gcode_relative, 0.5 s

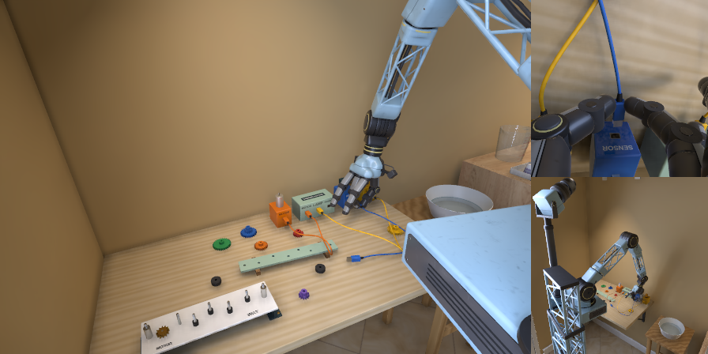R 670 72 48, -7 19 -98, -34 92 20, 8, tips 0 -16 175, 30 96 176, 0 15 178, -30 97 176. Camera -198 491 610, 90 -9 -43, -14 -99 -7

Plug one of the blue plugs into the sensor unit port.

G91 G1 X8.3 Y2.5 Z0.8 A-0.1 B-0.9 C1.0 S0.0
M100 (index) 0.0 -1.9 0.6
M100 (ring) 0.0 -2.2 0.8
